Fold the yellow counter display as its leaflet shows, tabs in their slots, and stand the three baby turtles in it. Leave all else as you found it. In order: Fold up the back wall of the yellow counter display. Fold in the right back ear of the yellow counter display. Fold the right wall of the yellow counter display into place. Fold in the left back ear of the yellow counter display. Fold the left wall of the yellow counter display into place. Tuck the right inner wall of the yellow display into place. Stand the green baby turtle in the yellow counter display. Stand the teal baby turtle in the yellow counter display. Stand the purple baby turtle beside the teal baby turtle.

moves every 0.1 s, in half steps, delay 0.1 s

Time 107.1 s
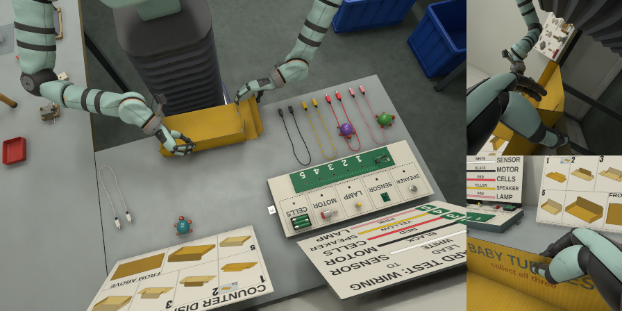C570 R454694328571570511519496402000t515535603i518543606m503542605e348658367 L498708373454582465583553516064t513499604i518422605m504422605e556624425

L474502495497500510500
L474498495500500506500
L483490495
L492482498
L498474499
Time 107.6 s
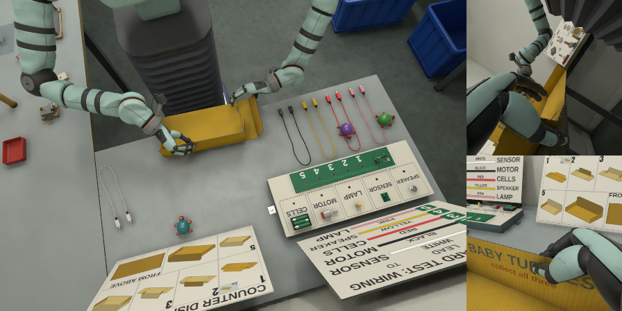C570 R454694328571570511519496402000t515535603i518543606m503542605e348658367 L493708372447576463577561516064t513499604i518422605m504422605e554629425

L498472499499500502500
L501472498498500508500
L502472494496500513500
L500474494495500517500
L498474493496500520500
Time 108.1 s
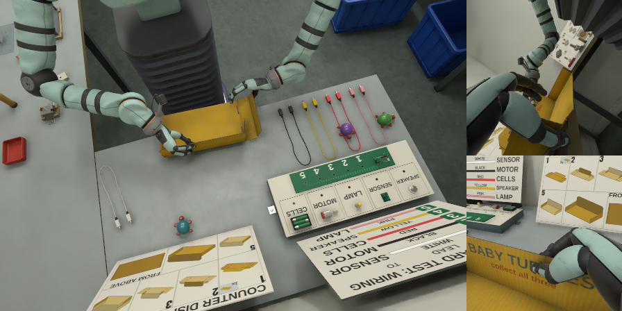C570 R454694328571570511519496402000t516536603i518544606m503543605e348658367 L493701371443573462574566515065t513500604i518422605m504422605e556626426

L496478493496500520500t499498501
L492480491494500519500t499497501
L490482491494500519500
L488486490496500520500t499495500
L488490490496500520500
